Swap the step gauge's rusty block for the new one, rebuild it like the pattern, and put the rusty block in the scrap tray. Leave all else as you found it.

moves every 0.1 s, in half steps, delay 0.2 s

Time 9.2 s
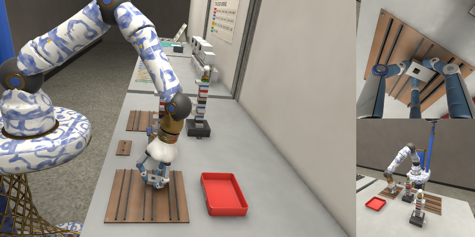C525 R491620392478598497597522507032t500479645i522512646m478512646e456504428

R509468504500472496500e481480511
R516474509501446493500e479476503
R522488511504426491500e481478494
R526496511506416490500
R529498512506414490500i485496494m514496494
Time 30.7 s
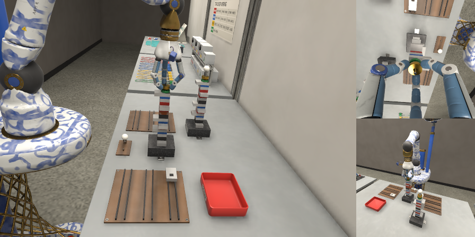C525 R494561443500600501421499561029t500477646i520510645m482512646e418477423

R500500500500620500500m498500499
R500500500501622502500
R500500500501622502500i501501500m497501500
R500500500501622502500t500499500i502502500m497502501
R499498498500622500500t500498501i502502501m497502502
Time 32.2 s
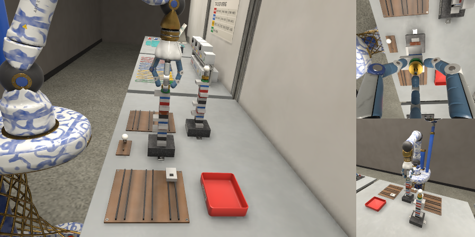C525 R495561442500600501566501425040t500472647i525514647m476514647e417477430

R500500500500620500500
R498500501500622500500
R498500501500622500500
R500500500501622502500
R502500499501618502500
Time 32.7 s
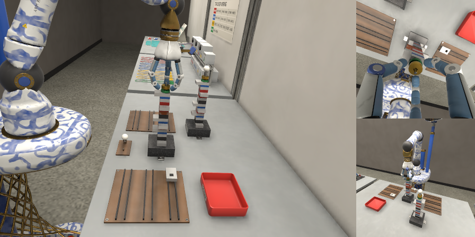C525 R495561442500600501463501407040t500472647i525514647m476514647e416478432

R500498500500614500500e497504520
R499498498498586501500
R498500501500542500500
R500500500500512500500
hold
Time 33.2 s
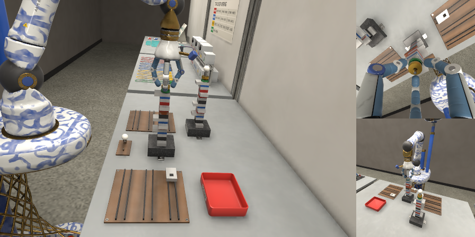C525 R495561443500600501411500455040t500472647i525514647m476514647e416478436

R500500500
Rt500506500i495498500m505497500
R501500497498498501500t500511500i490495500m510494500
Rt500512500i489494500m511494500
Rt500501499i498499499m502499499
R500500500500476500500t500505496i495497496m507496495
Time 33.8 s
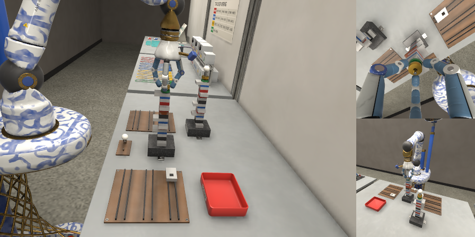C525 R495561442499600500411500455028t500478647i519511647m481511647e416478436

R500500500500430500500t500512493i487492491m514491490
R500498500500396500500t500516493i483490490m518489489
R499496498500384500500t500514493m517491490
R499496498500380500500i485489491
R499496498500378500500
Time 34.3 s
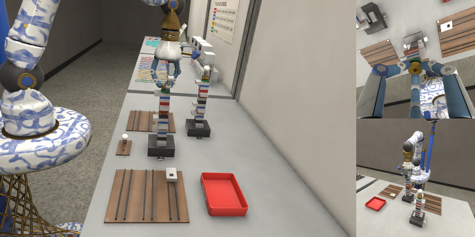C525 R495561442499600500447500415023t500480646i516511645m483509645e417478434

R499496498500378500500i486488491m517492491
R497496499500378500500
R497498499500378500500
R499498498500378500500
R500496500501378502500
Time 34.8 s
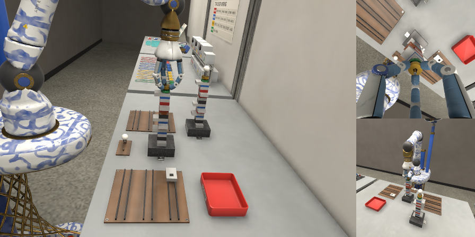C525 R495561442500600500552500415023t500480645i517510645m484509645e417478431

R498496501501380502500
R497498499500378500500
R497498499500378500500
R497498499498378501500
R497498499498378501500
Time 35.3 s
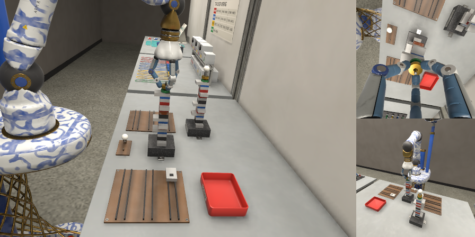C525 R495561443500600500598500520023t500480645i517510645m484510645e417477428

R497498499500378500500
R497498499500380500500
R497498499500380500500
R497498499498378501500
R499498498498378501500
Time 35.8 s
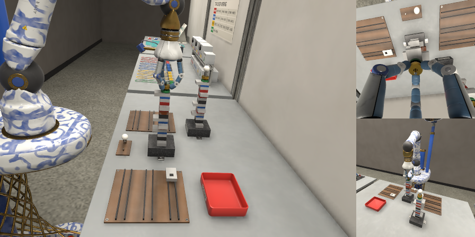C525 R495561443500600500526500597023t500480645i517510645m484510645e418477426

R499498498498378501500
R499498498500378500500
R499498498500378500500
R499498498500382500500
R499498498500386500500
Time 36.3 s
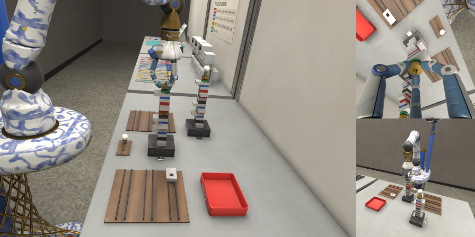C525 R495561443500600500425500566023t500480645i517510645m483510645e419477424

R499498498500414500500t500513494i485487490
R499498498500456500500
hold
hold
hold
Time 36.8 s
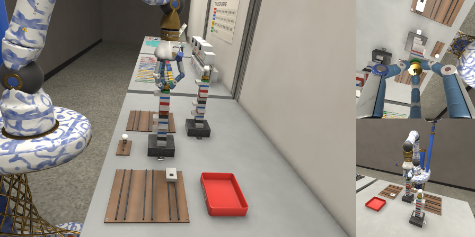C525 R495561443499600500401499510023t500480645i517510645m483510645e419477422

Rt500507497i492494496m508495496
R499500498500508500500t500501500i499500500m501500500
R499500498500548500500t500499500i501500500m499500500
R500500500500590500500t500499500i501501500m499501500
R500500500500612500500t500498500i502501500m499500500e497500515
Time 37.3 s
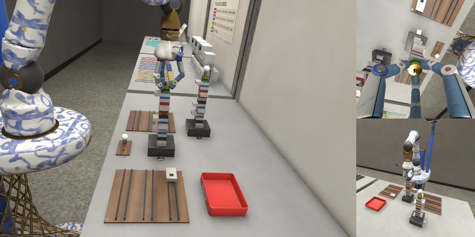C525 R494561443500600500403500524026t500478646i518510645m482511646e419477422

R500500500500618500500t500497500i502502500m498500500
R500498500500622500500i503502500m497500499
R500498500500622500500
R500500500500622500500m499501500
R500500500500622500500t500499500i502501500m498502500
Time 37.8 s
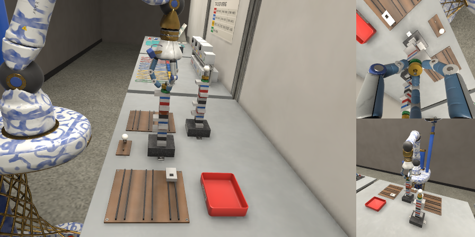C525 R494561443500600500486500599033t500475646i521512645m478512645e418477425

R500500500500622500500t500498501i502501501m498502501
R500498500502620499500t500498501i503501501m498501501
R500498500502620499500t500498501m498501501
R500500500500622500500
R502500499500622500500t500499500
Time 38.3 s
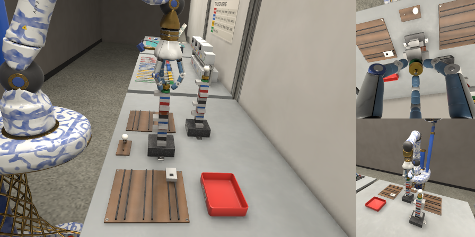C525 R494561443500600500582500557039t500473647i524514646m476514646e417477427

R502500499500620500500
R499498498502620499500
R499498498502622499500
R500498500500622500500
R500500500500622500500
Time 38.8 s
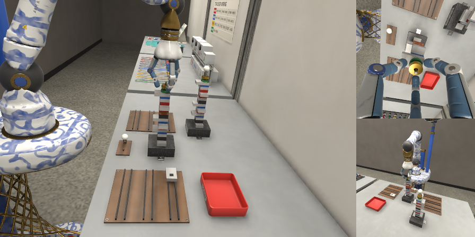C525 R495561442500600500592500461040t500472647i524514646m476514647e417477429

R500500500500622500500
R499498498502622499500
R500498500502620499500e495500516
R500500500500620500500
R499500503500620500500
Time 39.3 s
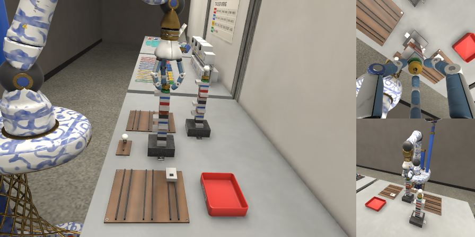C525 R495561442500600501495501400040t500472647i524514646m476514647e417478432

R500500500500620500500
R499500498500616500500
R500500500500606500500
R500500500500566500500
R500500500500524500500
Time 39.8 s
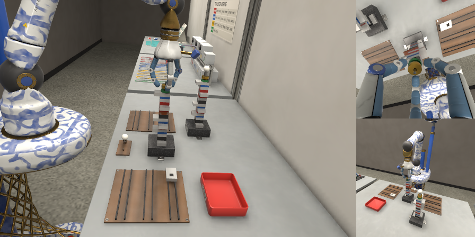C525 R495561442500600500416500445040t500472647i524514646m476514647e416478435

hold
hold
Rt500506500i496498500m505497500
Rt500512500i491495500m510494500
Rt500513500i490495500m510494500
R498498501500492500500t500503500i491495500m505497500
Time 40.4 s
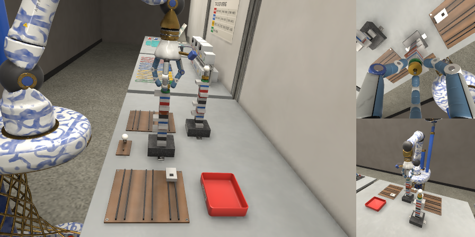C525 R495561442500600500411500455028t500478647i519511647m481511647e416478435

R497498499500454500500t500504498i499499499m503498498
R499500498500412500500t500510495i492495495m510494494
R500500500500388500500t500517492i485490490m518491490
R500498500500380500500t500520491i480487488m522489488
R499498498500378500500t500519491m521489488
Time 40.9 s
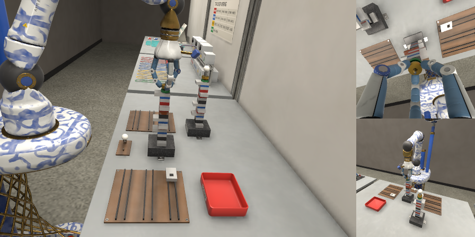C525 R495561443500600500447500415024t500480647i517511646m483509646e416478434

R499498498500378500500
R499498498500378500500
R499498498500378500500i481486488
R500498500500378500500
R500498500500378500500
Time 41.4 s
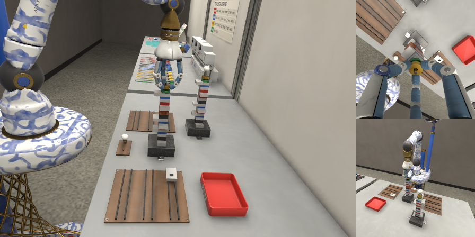C525 R495561443500600500552501415023t500480647i517511646m484510646e417477430

R500498500500380500500
R497498499500380500500
R497498499500378500500
R498500501500378500500
R498500501500378500500
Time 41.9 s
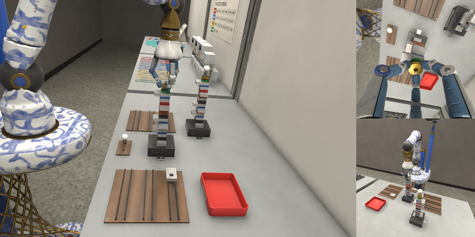C525 R495561442500600500600500509023t500481647i517511646m484510646e417477428

R498500501500378500500
R498500501500378500500
R497500499500378500500
R497500499500378500500i481484488m519488489
R497500499499378498500
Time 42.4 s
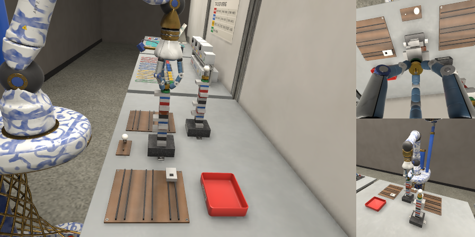C525 R495561443499600501526500597023t500481647i517511646m484510646e418477426

R497500499499378498500
R497500499498380501500
R497500499498380501500
R497500499500380500500e500500500
R497500499500382500500
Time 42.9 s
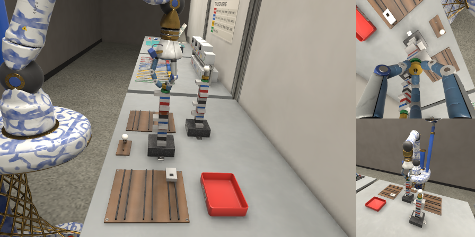C525 R495561443500600500433500574023t500481647i517511646m483510646e418477423

R497500499500394500500
R499500498500434500500i482484488m520490489
hold
hold
hold
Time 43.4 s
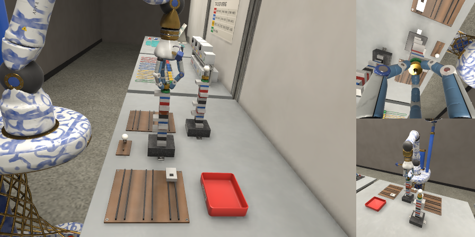C525 R495561443500600500401500511023t500480647i517510646m484510646e418477423

Rt500509496i491492495m510494495
R499500498498508501500t500499500i499500500m500499500
R499500498498546501500i501500500m499500500
R499500498500590500500t500499500i501501500m499501500
R500500500502614499500t500499500i502501500m499501500
R500500500500620500500t500498500i503502500m498501500
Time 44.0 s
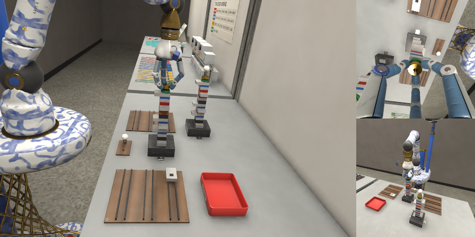C525 R494561443499600500410500543027t500478647i518510647m482511647e418477424

R500500500500620500500t500493499i506504500m494502499
R500500500500620500500t500494499i505503500
R500498500500622500500
R500498500500622500500t500499500m498501500
R500500500500622500500
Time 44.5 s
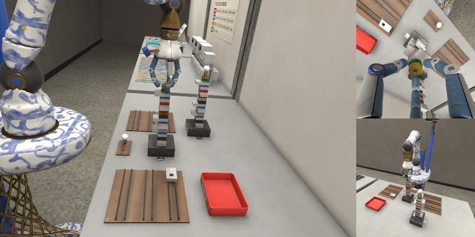C525 R494561443500600500497500600040t500471647i524514647m476514646e418477425

R500500500500622500500
R500500500500622500500
R500500500502620499500
R500498500502620499500
R499498498500622500500
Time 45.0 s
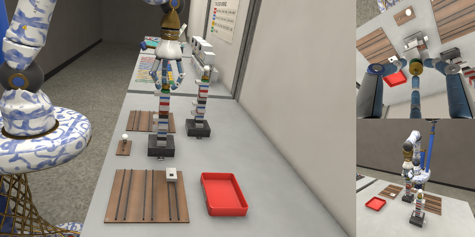C525 R494561443499600500588500547041t500471647i524514647m475514646e418477427

R499500498500622500500
R500500500500622500500
R500500500500620500500
R500500500500622500500e497502515
R500498500500622500500
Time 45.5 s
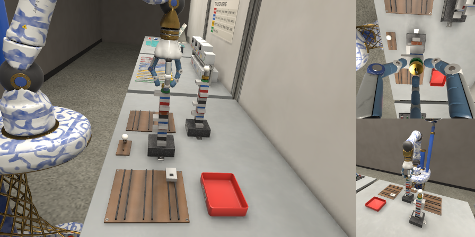C525 R494561442499600500575501433041t500471647i524514647m475514646e417477429

R500498500500622500500
R499500498500620500500
R500500500499620498500
R500500500499622498500
R500500500500622500500
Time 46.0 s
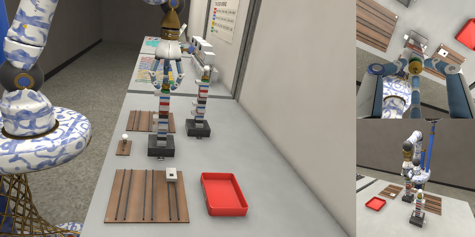C525 R495561442500600500473500404041t500471647i524514647m475514646e417478432

R500500500500616500500
R500500500500604500500
R500500500500566500500
hold
hold
